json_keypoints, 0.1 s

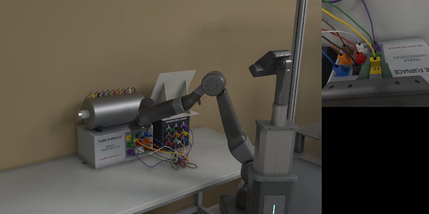R 364 552 146, 41 28 -87, -56 83 0, 24. Base. Camera -1397 473 781, 97 -3 -25, -3 -100 1
{"arm": {"points": [314.8, 518.9, 249.9, 376.0, 534.1, 145.5, 351.4, 570.7, 145.7]}, "base": [0.0, 0.0, 0.000]}

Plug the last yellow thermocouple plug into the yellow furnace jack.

{"arm": {"points": [318.2, 520.3, 248.7, 373.3, 546.4, 144.8, 361.9, 562.9, 144.9]}}
